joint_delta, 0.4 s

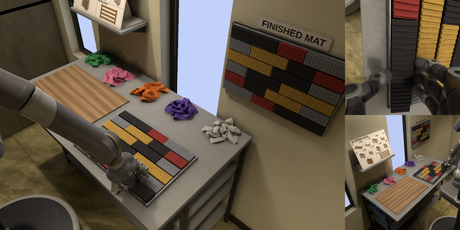R joints 64 43 24 104 -11 32 -68, 521 -358 41, 28 8 -96, 92 26 29, 39, tips 0 -32 175, 30 30 177, 0 30 178, -30 30 178. Torso joints 731. Base. Camera 292 -976 955, 42 62 -66, 83 -55 1

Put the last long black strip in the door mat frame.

R503501500504501495499486t500499500i500499500m500499500r500499500 B500500500
